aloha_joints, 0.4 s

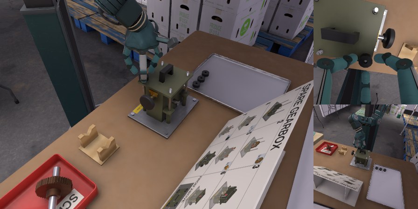R joints 84 16 90 42 -113 86, 187 -359 177, 0 0 -100, -91 -40 0, 40, tips 0 -28 152, 24 14 152, -24 14 152. Torso joints 817. Base. Camera 120 -893 571, 14 69 -70, 98 -19 1
[1.464, 0.275, 1.566, 0.729, -1.970, 1.510, 0.27, 0.000, -0.028, 0.152, 0.024, 0.014, 0.152, -0.024, 0.014, 0.152, 0.817, 0.000, 0.000, 0.000]

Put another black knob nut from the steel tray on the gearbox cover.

[1.404, 0.214, 1.768, 0.752, -1.923, 1.788, 0.28, 0.000, -0.029, 0.153, 0.025, 0.014, 0.153, -0.024, 0.014, 0.152, 0.817, 0.000, 0.000, 0.000]
